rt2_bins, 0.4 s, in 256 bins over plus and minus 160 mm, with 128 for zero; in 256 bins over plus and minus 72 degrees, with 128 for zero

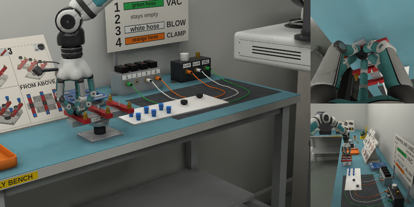R 490 519 981, 0 0 -100, 13 -99 0, 25, tips 0 -20 146, 18 -9 145, 13 16 146, -8 19 147, -19 -7 146. Camera -722 1301 1399, 72 -64 -28, -67 -74 -3

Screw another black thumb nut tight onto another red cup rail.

0 129 116 148 128 128 131 202 128 126 129 130 129 130 129 129 128 126 127 129 127 128 128
